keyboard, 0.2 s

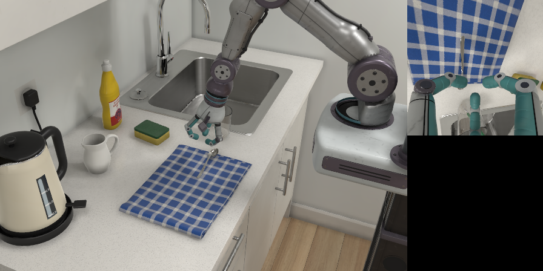R 7 685 1028, -23 97 6, -67 -21 71, 25, tips 0 -19 111, 16 9 111, -17 10 111. Camera 781, 1 55 84, 100 -1 0

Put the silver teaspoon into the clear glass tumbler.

> a3 f23 s18 q11 l7
